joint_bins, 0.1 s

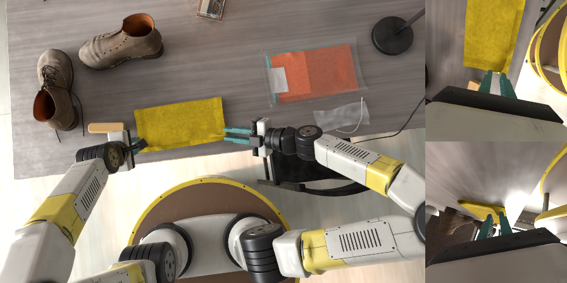R joints 82 39 61 143 36 25 -164, 425 -109 38, 28 78 -56, -90 1 -44, 18. L joints 1 2 -7 143 -5 20 84, 426 190 50, 24 -9 -97, -97 1 -24, 22. Camera 302 -43 942, 11 -1 -99, -13 -99 0

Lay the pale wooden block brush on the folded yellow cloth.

141 123 137 126 120 138 137 42 129 130 127 118 125 141 126 51
